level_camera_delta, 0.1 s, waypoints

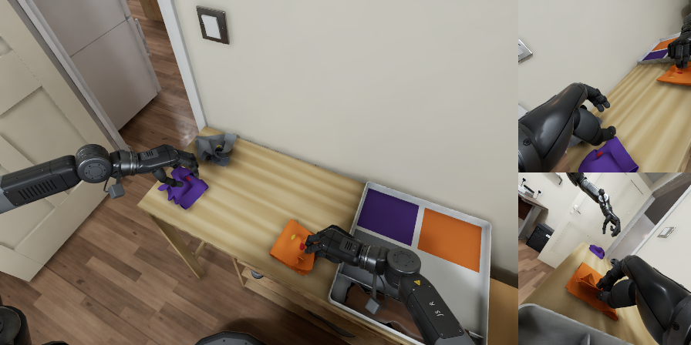R 100 742 276, -53 80 29, -70 -60 39, 0, tips 14 36 125, 24 50 126, 6 50 126, -10 43 56, -22 42 51. L -229 621 439, 40 91 6, -78 38 -51, 37, tips 15 -21 124, 24 -72 126, 6 -73 125, -10 -41 66, -21 -39 60. Base. Camera 1613, -4 81 58, 100 5 0

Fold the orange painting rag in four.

R503498499500500499501t501498498i501510501m500511499r500499505l500499503 L499500500499499501500t500500500i500499500m500500500r500500500l500500500 B500500500
